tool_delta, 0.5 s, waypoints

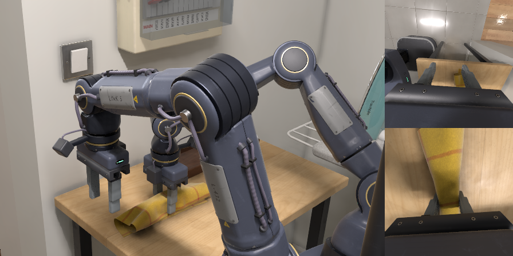R -42 698 1068, 0 100 0, 69 0 -73, 38. L -153 558 866, 0 100 0, -69 0 73, 58. Base. Camera 722, 2 42 91, 100 -4 0

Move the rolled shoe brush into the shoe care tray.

R501500484500500500492 L499500500 B500500500
